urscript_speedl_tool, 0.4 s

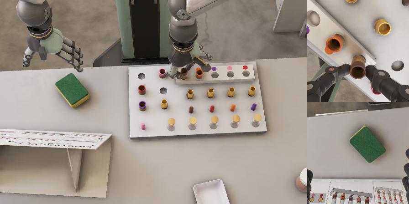R -303 1179 738, 0 100 0, 100 0 3, 126, tips 0 -75 145, 23 74 147, 0 74 147, -23 74 147. L 67 1288 771, 4 100 4, -74 6 -67, 17, tips 0 18 145, 23 -87 141, 0 -17 146, -23 -91 139. Base. Camera 2255, -2 89 46, 100 2 0

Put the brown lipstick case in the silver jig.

speedl(in_tool([0.000, 0.000, 0.000, 0.00, 0.00, 0.00]), a=5) # right
rq_move(0) # right
set_thumb([0.000, 0.000, 0.000]) # right
set_index([0.000, 0.000, 0.000]) # right
set_middle([0.000, 0.000, 0.000]) # right
set_ring([0.000, 0.000, 0.000]) # right
speedl(in_tool([-0.001, 0.001, 0.006, 0.00, 0.00, 0.00]), a=5) # left
rq_move(250) # left
set_thumb([0.000, 0.000, 0.000]) # left
set_index([0.000, 0.000, 0.000]) # left
set_middle([0.000, 0.000, 0.000]) # left
set_ring([0.000, 0.000, 0.000]) # left
set_base([0.000, 0.000, 0.000])
